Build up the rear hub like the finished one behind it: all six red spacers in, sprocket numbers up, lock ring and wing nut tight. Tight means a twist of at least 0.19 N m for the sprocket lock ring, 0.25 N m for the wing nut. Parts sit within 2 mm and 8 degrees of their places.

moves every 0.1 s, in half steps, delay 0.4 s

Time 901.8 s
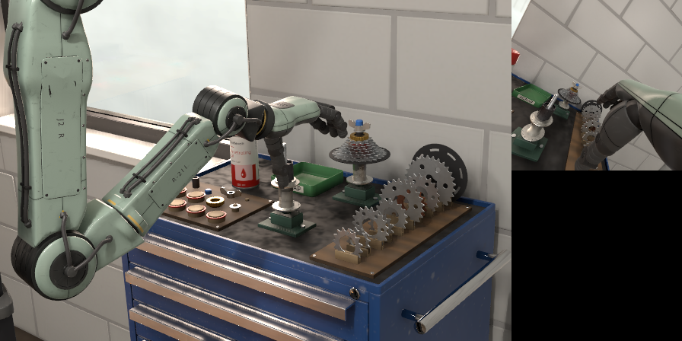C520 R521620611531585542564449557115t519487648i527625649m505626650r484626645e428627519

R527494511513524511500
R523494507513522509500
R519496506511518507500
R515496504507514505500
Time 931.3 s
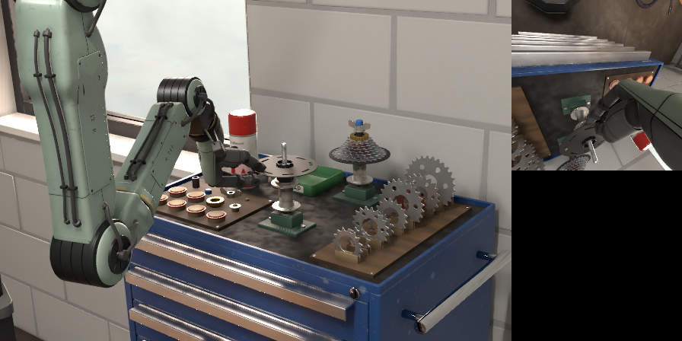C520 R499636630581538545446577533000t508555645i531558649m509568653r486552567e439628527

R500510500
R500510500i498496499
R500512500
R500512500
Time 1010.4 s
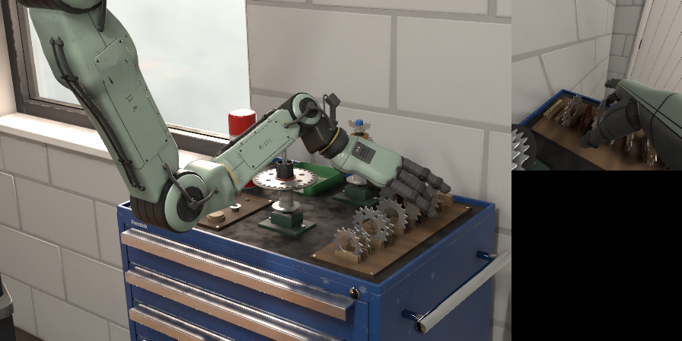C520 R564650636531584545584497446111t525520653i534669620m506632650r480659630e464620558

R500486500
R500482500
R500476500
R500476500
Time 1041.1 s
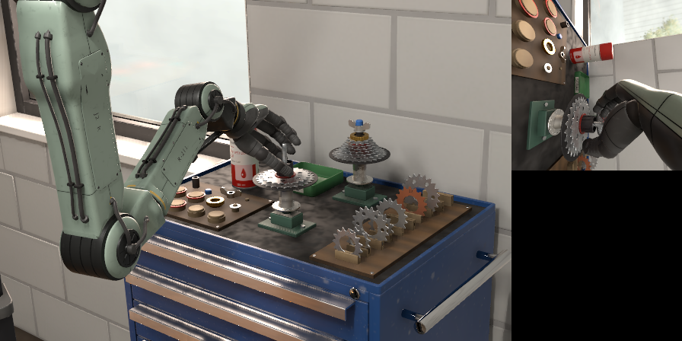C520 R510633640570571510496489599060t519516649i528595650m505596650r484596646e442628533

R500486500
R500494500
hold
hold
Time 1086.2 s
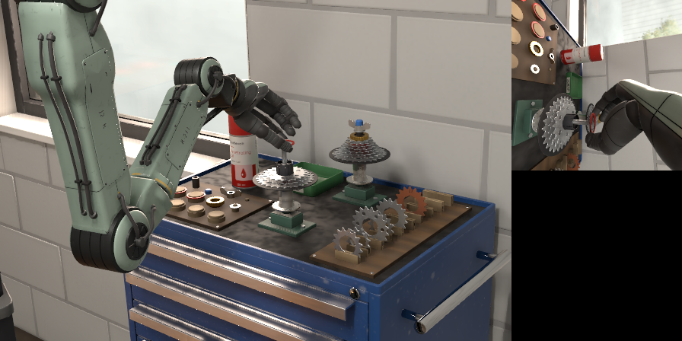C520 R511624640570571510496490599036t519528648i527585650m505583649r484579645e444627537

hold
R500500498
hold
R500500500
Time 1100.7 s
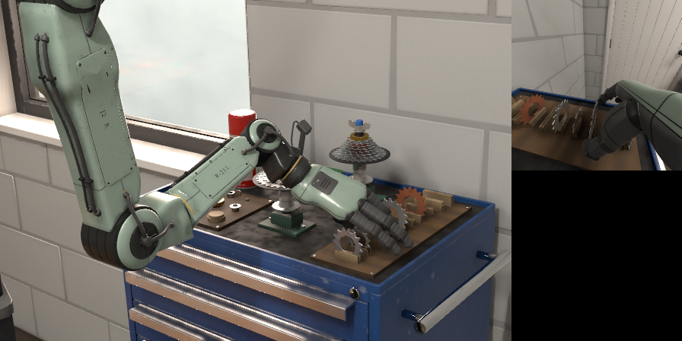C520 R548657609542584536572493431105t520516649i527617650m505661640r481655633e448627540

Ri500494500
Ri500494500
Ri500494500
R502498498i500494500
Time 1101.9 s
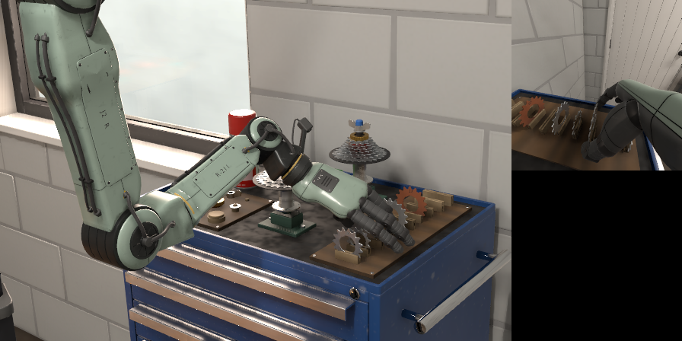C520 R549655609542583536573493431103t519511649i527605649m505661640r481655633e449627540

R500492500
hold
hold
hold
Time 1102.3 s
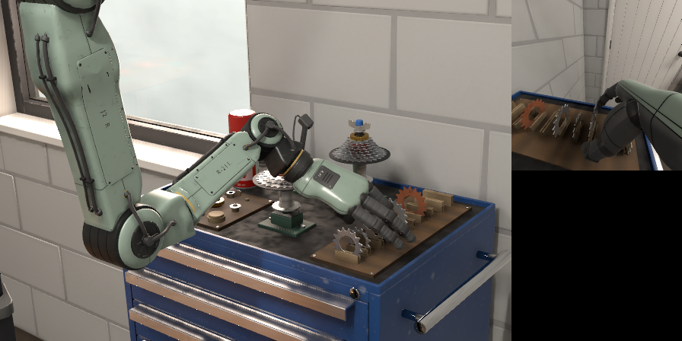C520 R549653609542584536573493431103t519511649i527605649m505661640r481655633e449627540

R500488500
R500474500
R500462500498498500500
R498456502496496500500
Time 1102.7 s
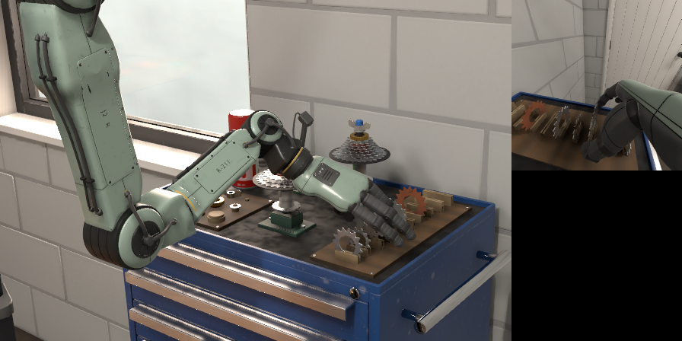C520 R549653609542584536572493431103t519511649i527605649m505661640r481655633e449627540

R496450504492488499500
R495450507486480498500
R493454507484478498500
R491458507484476498500
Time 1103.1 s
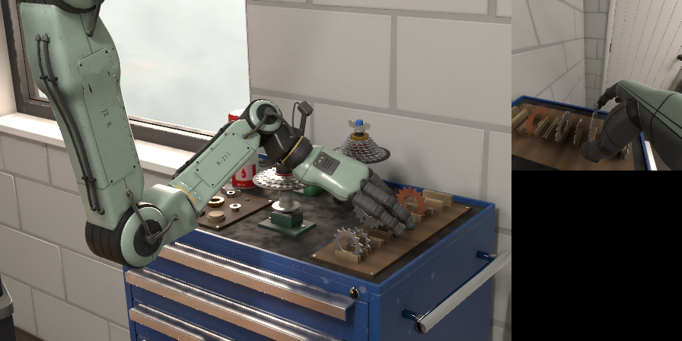C520 R549645609541584535573492433103t519511649i527605649m505661640r481655633e450626542

R491464507484476498500
R493466507484476498500
R491466509484476498500
R491466507484478498500
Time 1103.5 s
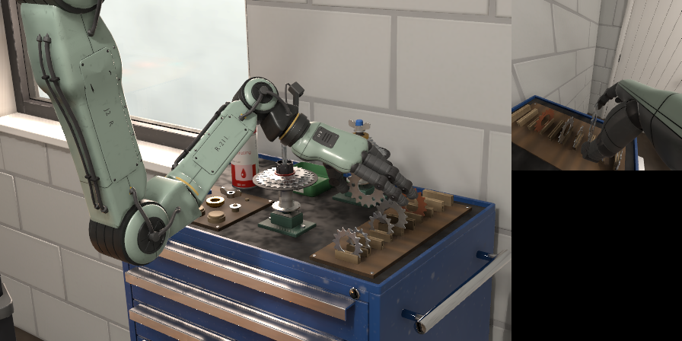C520 R547635610537588532584484447103t519511649i527605649m505661640r481655633e451626543

R489470507483478496500
R489472509483476496500
R487474510483476496500
R485476512483478496500
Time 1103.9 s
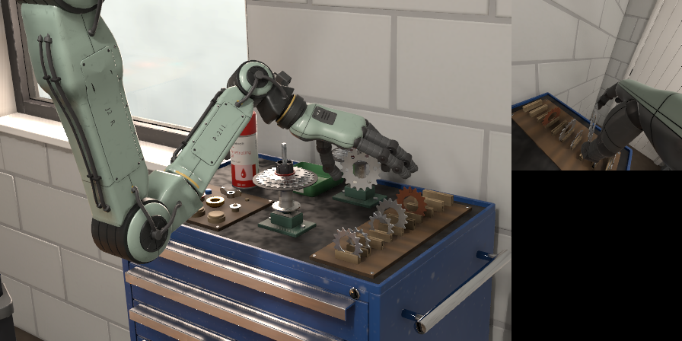C520 R545627612533591526591477466103t519511649i527605649m505661640r481655633e452626544

R485480512483478496500
R486482514483478496500
R484484514483478494500
R482486514485478494500
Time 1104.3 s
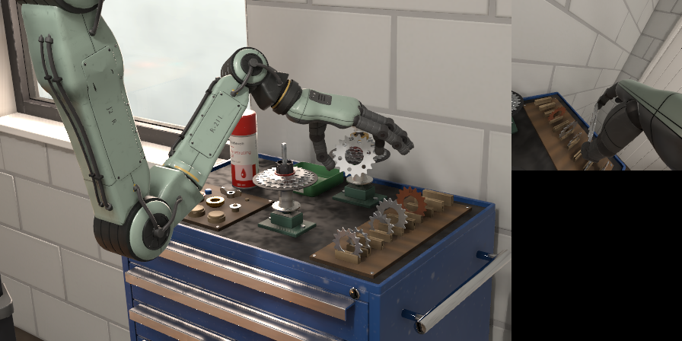C520 R542622614531593519595471487103t519511649i527605649m505661640r481655633e452625545

R482488514485478494500
R482488516483478494500
R482488516483478494500
R482490516483478492500
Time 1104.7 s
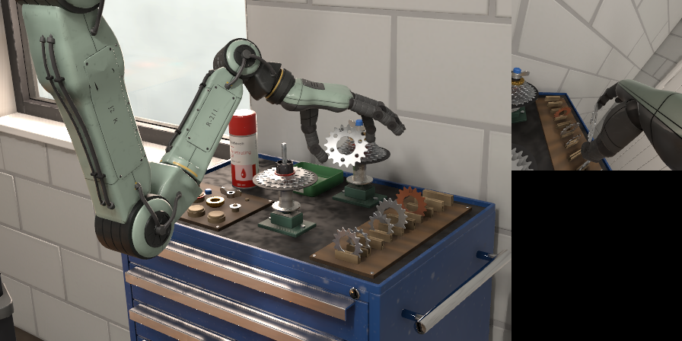C520 R539618617532594513594467505103t519511649i527605649m505661640r481655633e452625546

R480492518483478492500
R478492519483480492500
R478492517483480492500
R478494517485478492500
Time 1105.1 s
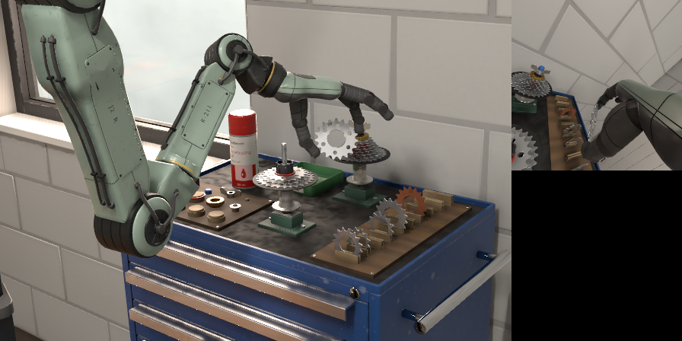C520 R535616620535593506590464525103t519511649i527605649m505661640r481655633e452625547

R480496516485478490500
R480498514483480490500
R480498514483480490500
R478498517485480490500
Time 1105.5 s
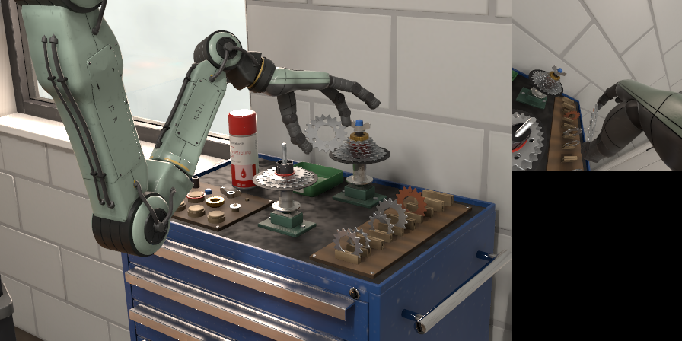C520 R530614624541591500582463544103t519511649i527605649m505661640r481655633e451625548

R478500517484480488500
R478502517484480488500
R478502515484480488500
R480502514482480488500
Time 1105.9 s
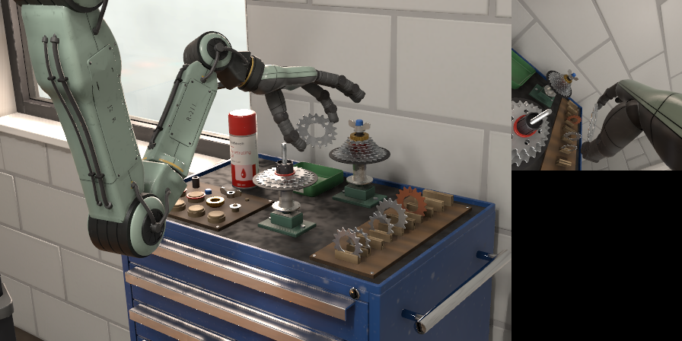C520 R525614628550587495569465564103t519511649i527605649m505661640r481655633e449626547

R482504514482480488500
R481504512484480488500
R479504512484480488500
R481504512484480486500
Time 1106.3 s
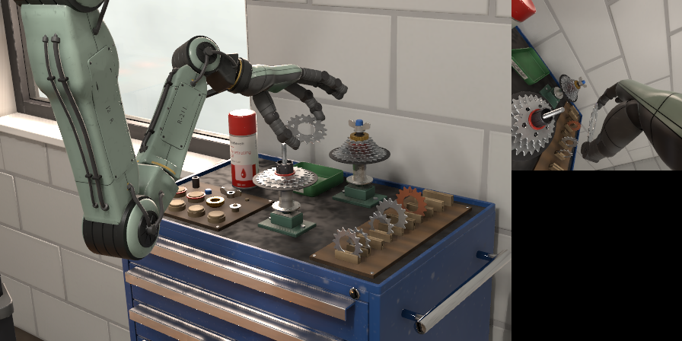C520 R521614631559580492554468578103t519511649i527605649m505661640r481655633e447626546

R481506512486482486500
R481506512486482486500
R483508512484482484500
R483510512484482484500
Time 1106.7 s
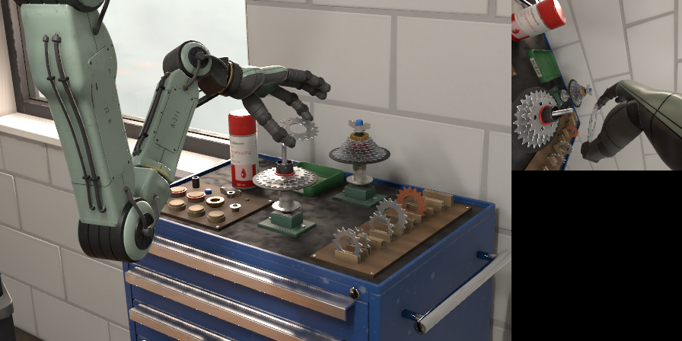C520 R517614634567574492540474588103t519511649i527605649m505661640r481655633e445626544

R483514510486482486500
R485518510486482487500
R491512505491488491500
R498504502
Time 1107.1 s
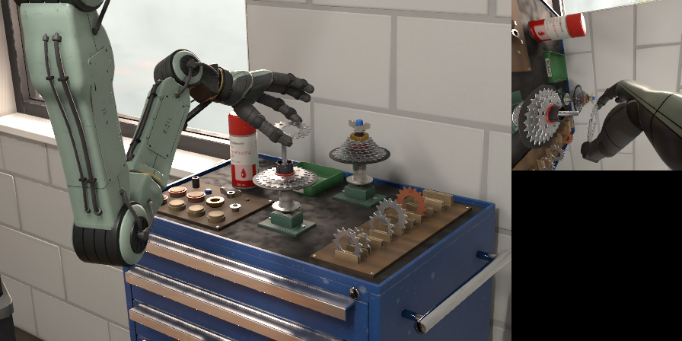C520 R514616637577564493525481595103t519511649i527605649m505661640r481655633e444627541

hold
hold
R500504500498498502500
R500510502496498504500
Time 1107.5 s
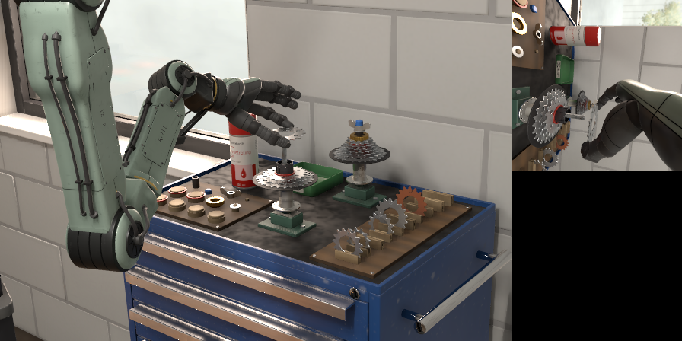C520 R511618638582557496513488598103t519511649i527605649m505661640r481655633e442627538

R499516506493496505500
R497520506491494505500
R498524504495496505500
R498528502498498502500
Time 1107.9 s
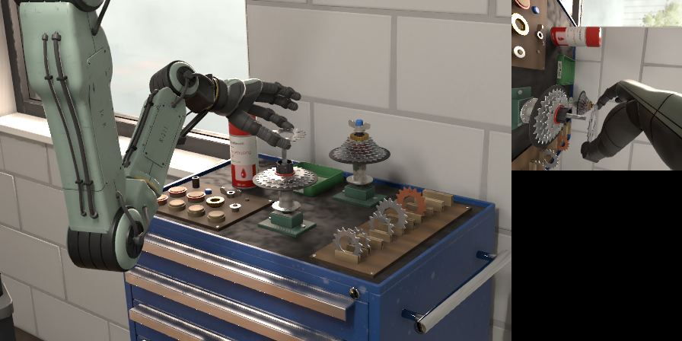C520 R512619639582558496512489599103t519511649i527605649m505661640r481655633e442627538

R500530500
R500528500
R500526500
R500522500
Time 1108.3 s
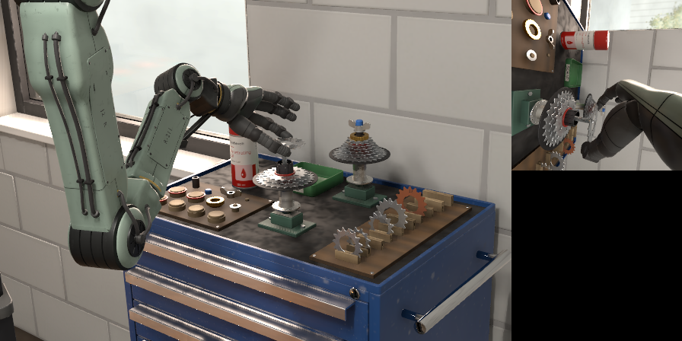C520 R511625640580560496510494599103t519511649i527605649m505661640r481655633e443627538

R500516500
R502512498
hold
R500500500
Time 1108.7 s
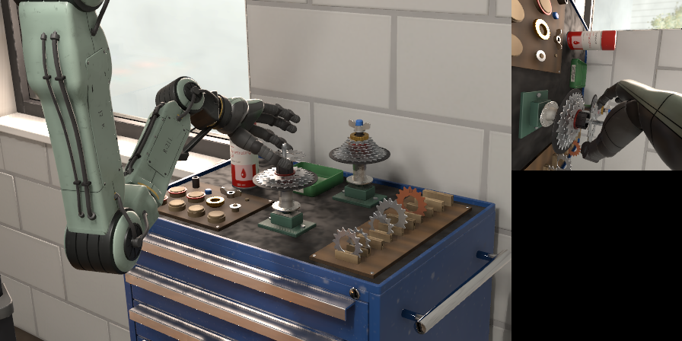C520 R511630640580560496510494599103t519511649i527605649m505661640r481655633e442627537

hold
hold
hold
hold
R498500500
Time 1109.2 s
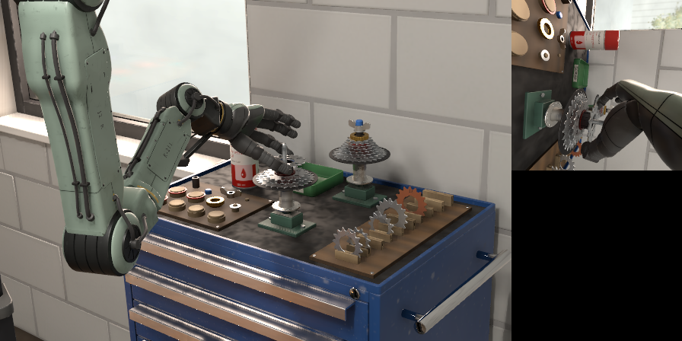C520 R511633640580560496509494599103t519511649i527605649m505661640r481655633e442627535

hold
R498500500
R498500500
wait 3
R498500498
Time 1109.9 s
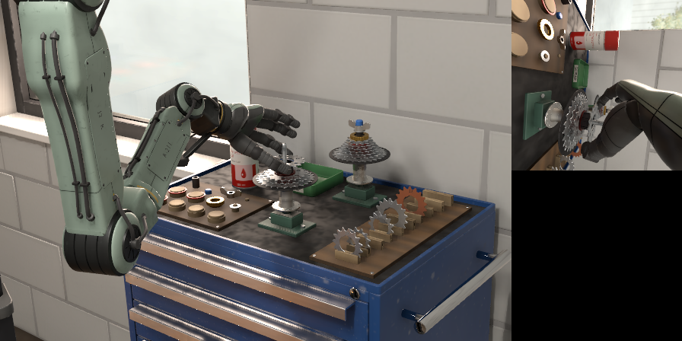C520 R511633640580560496509494599103t519511649i527605649m505661640r481655633e442627535

hold
R500502498
R500504500
R500506500
R500506500
R500504500
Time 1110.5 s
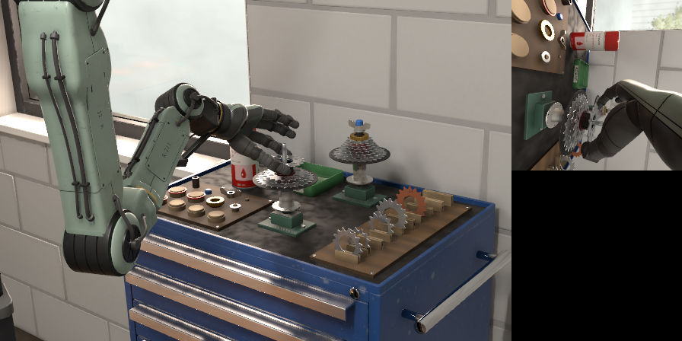C520 R511633640580560496509494599103t519511649i527605649m505661640r481655633e441628535

R500504500
R500504500
R500504498
hold
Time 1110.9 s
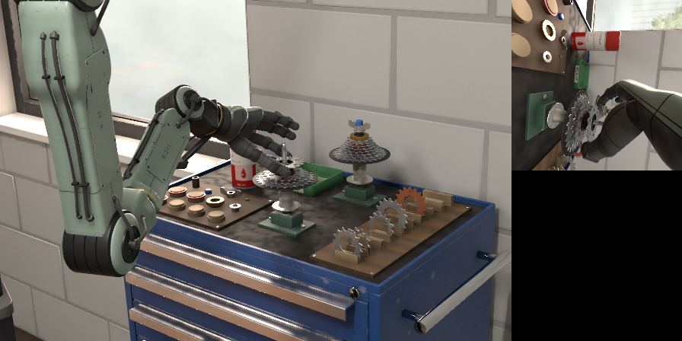C520 R511634640580560496509494599103t519511649i527605649m505661640r481655633e441628535

R500502500
hold
hold
hold
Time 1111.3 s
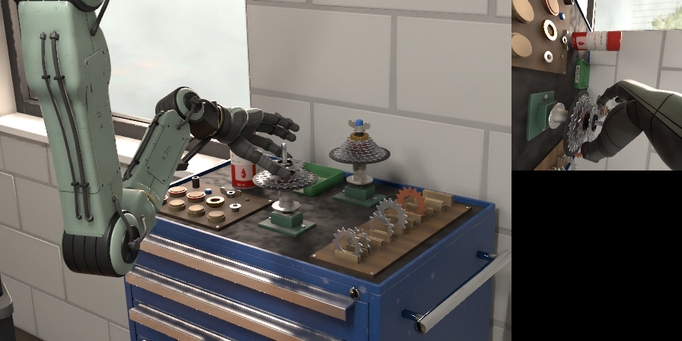C520 R511635640580560496509494599103t519511649i527605649m505661640r481655633e441628534

Rt500503500i500500501
Rt501500500i500499500
Rt500499500i500500499
Rt500499500i500500499
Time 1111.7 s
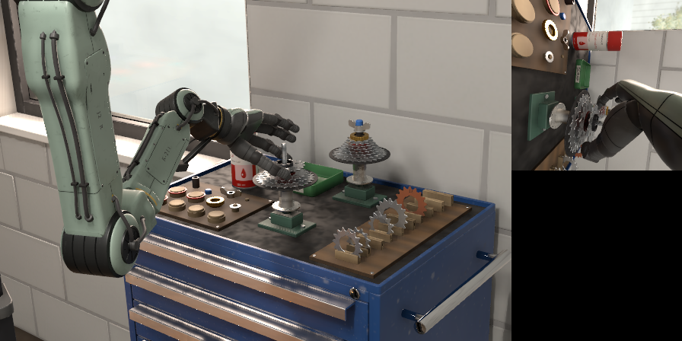C520 R511635640580560496509494599103t519511649i527605649m505661640r481655633e441628534

Rt500499500i500501500
Rt500498500i500502500m500498501r500498501
Rt500491500i500505501m500484507r502486508
Rt500490500i500507501m500479508r502481510
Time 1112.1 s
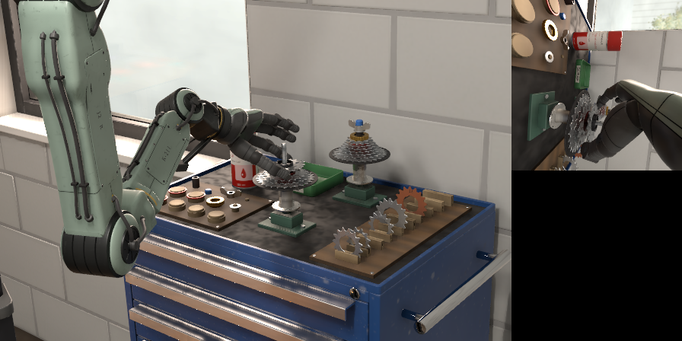C520 R511635640580560496509494599105t520510649i527606649m505661640r481655633e441628534

Rt500492500i500506501m500477507r502481509
Rt500496500m500483503r501487505
Rt500498500m500488501r501492502
Rm500493500r501494501
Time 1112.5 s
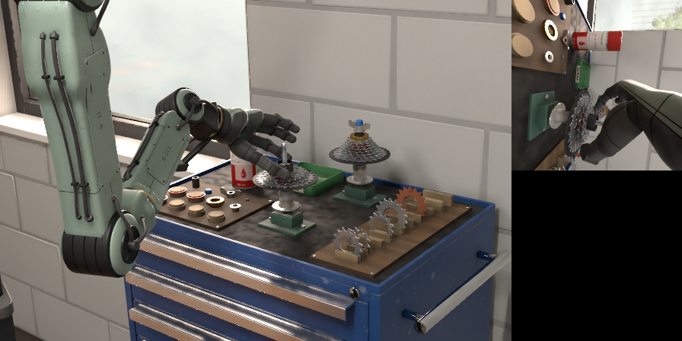C520 R511635640580560496509494599108t519504649i527611649m505651645r482646638e441628534

Rt500499500m500495500r500496501
Rm500496500r500496501
Rm500496500r500497500
R498496500m500497500r500497500
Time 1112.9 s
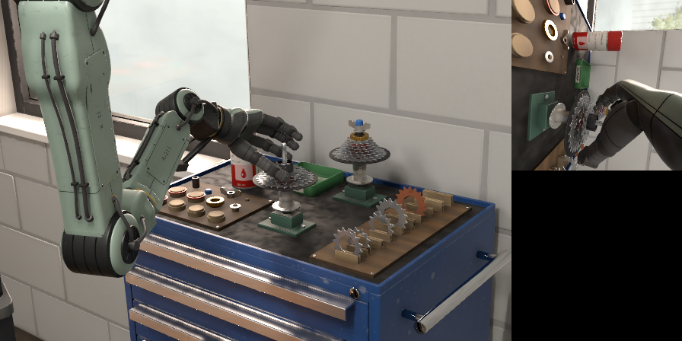C520 R511635640580560496509494599106t519498649i527616650m505630649r483629645e441628534

R496488500m500497501r500497500
R490482501m500497501r500497500
R482476500m500497500r500497500
R472478503m500497500r500497500
R462488504m500497500
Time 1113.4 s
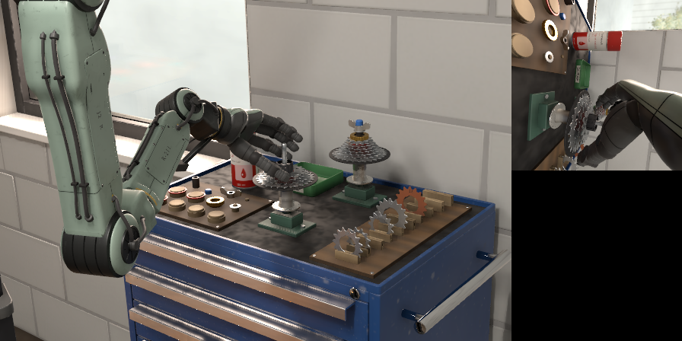C520 R510635640580560496509494599103t519497649i527616650m506623649r484623645e441628534

R461496507r500498500
R464498506m500498500r500498500
R472500503
R480500502
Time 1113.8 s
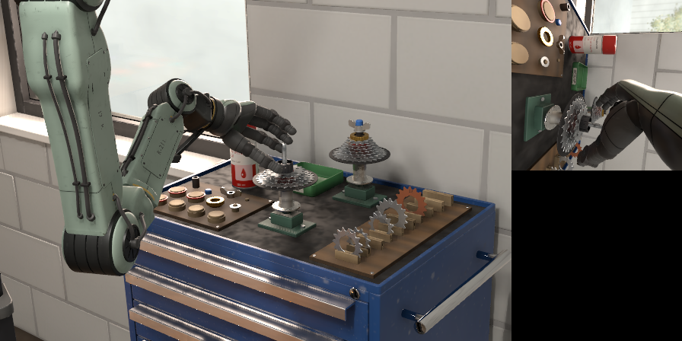C520 R507630640580560496509494599101t519497649i527616650m506619650r484619645e441628535

R488500501
hold
hold
hold
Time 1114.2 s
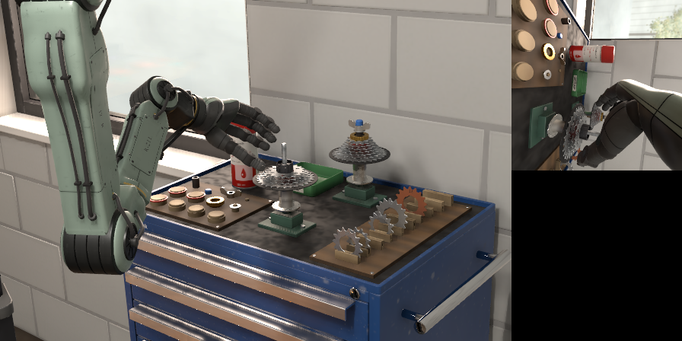C520 R499630641580560496509494599100t519497649i527616650m506616650r484617645e440628535

R494502503t500503500i500496500m500497500r500497500
R485504508t500506500i500493500m500493500r500493500
R477508513500498502500t500509500i500490500m500491500r500490500
R472510515t500510500i500490500m499490500r500490500
R464510520500496504500t500511500i500490500m499490500r500490500
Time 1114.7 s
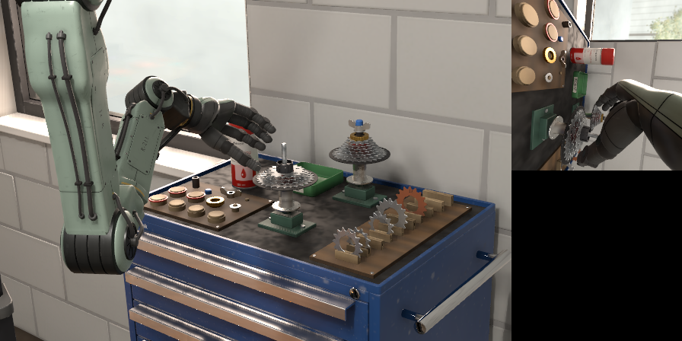C520 R497630642580560496509494599100t519497649i527616650m506616650r484617645e440628535

R462508523t500510500i500490500m500489500r500490500
R460510521502496504500t500509500i500495500m500494500r500495500
R460512521t500502500i500495500m500495500r500495500
R462510519500498504500t500502500m500496500r500496500
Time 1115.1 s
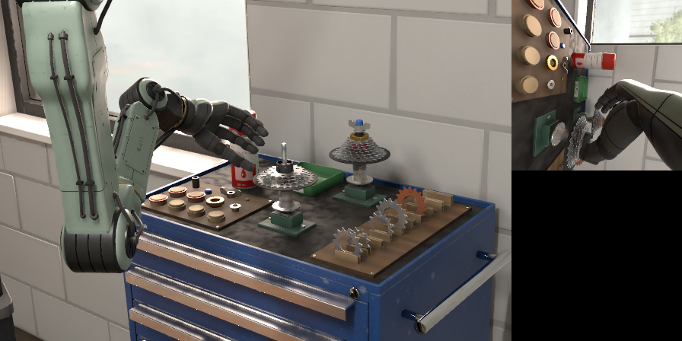C520 R492631644579561497509494599080t519506649i527605650m505606650r484606645e440627537

R462508519500496504500t500503500
R462510521t500502500i500499500m500499500
R462512521502496504500t501510499i500494499m500497499
R462512521t500500499i501500500m500499500
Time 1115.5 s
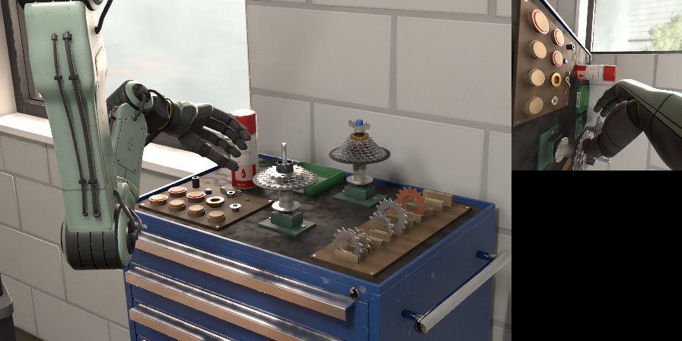C520 R484634649578563500506493600060t520517649i527596650m505596650r484597645e439627539

R462510521500498504500t500499500i501501500
R462508521500496504500m500501500
R462510519500496504500
R460512519500496504500
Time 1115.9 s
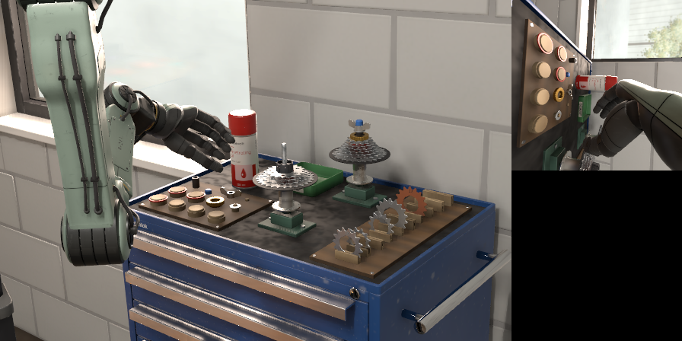C520 R474636655576565502504492600049t520523649i527590649m505592650r484594645e438627543

R462512521502496504500
R462512521
R462512521500498504500
R462514523500496504500
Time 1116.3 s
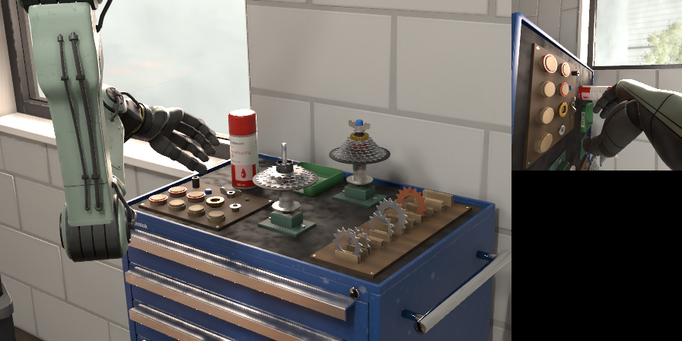C520 R465639660575566504502492600054t520520649i528592650m505592650r484594645e436626546

R464518520502496504500
R464522518
R466524518500498504500
R468526518500496504500
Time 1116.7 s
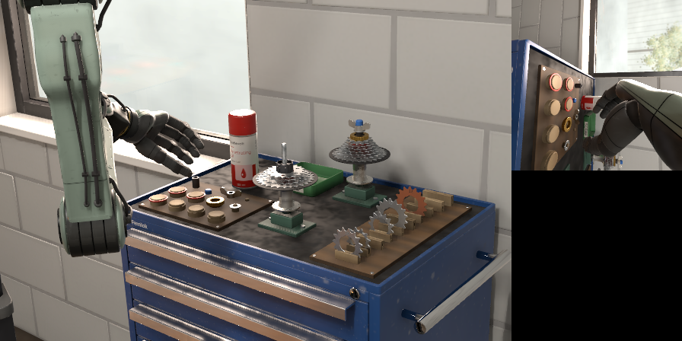C520 R458641664573568506500491600054t520520649i528592650m505592650r484594645e435625549

R470530516
R472532515500498502500
R474530515502496504500
R477528513
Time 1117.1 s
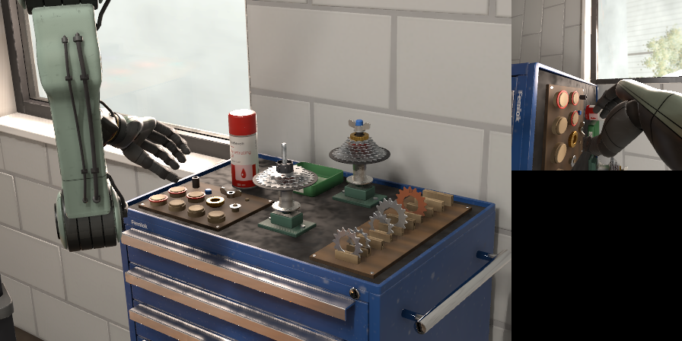C520 R449647669571570508498490599054t520520649i528592650m505592650r484594645e433624553

R481526508
R485520508500498502500
R491514505
hold
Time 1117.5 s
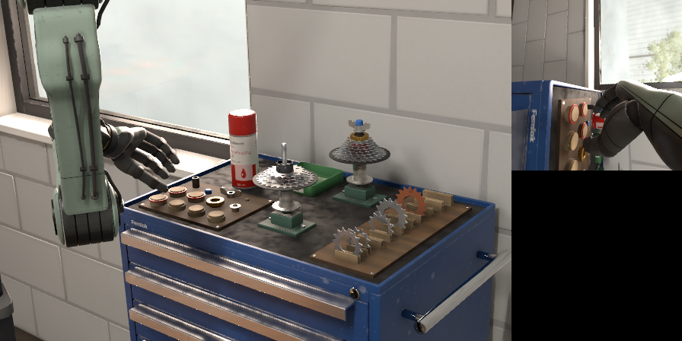C520 R442654673570570510496489599054t520520649i528593650m505593650r484594645e431624555

R498500500
hold
hold
hold
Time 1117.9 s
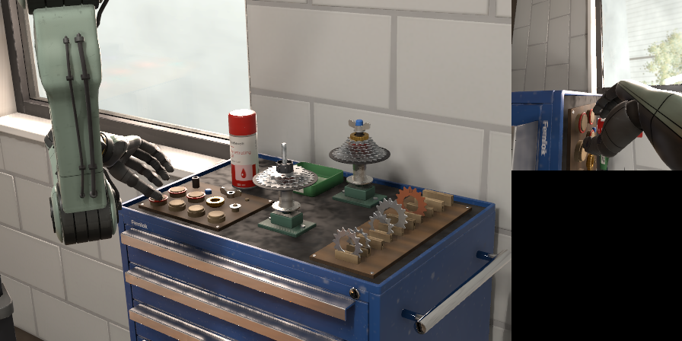C520 R440658674570571511496489599054t520520649i528593650m505593650r484594645e430623556

R502502500
R502504500
R502508498
R502510498
R500510500
R500510502
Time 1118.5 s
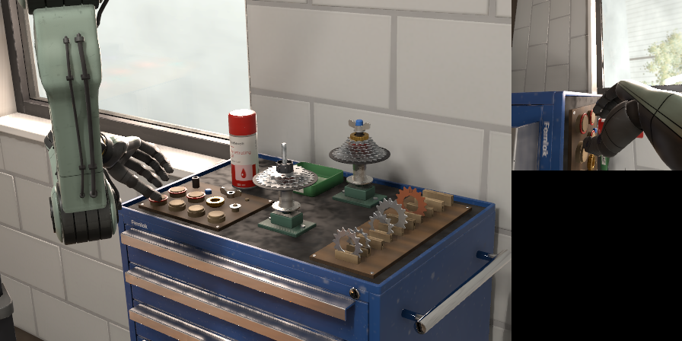C520 R440658675569571511495489599054t520520649i528593650m505593650r484594645e430623556

R500510500
R500510498
R500508498
R500506500
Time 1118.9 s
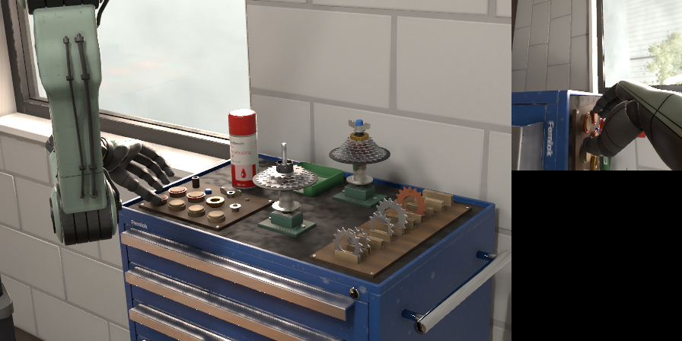C520 R440660675569571511495489599054t520520649i528593650m505593650r484594645e430623556

hold
hold
Rt500501500
Rt500504500i500497500m500496500r500496500
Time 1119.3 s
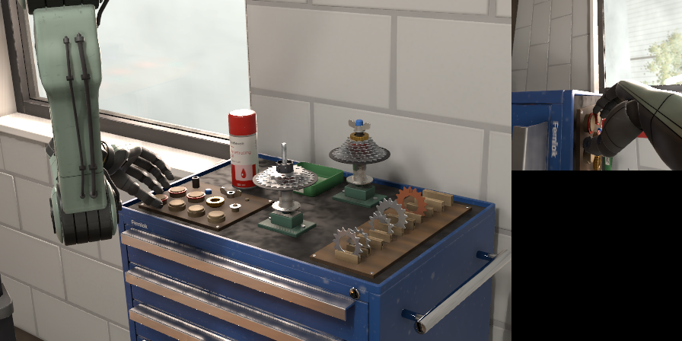C520 R440662674569571511496489599054t520520649i528593650m505593650r484594645e430623556

Rt500505500i500493500m500493500r500493500
Rt500505500i500494500m500495500r500495500
Rt500504500i500496500m500495500r500495500
Rt500504500i500496500m500496500r500495500
Rt500504500
Rt500502499i500499500m500501500r500495500
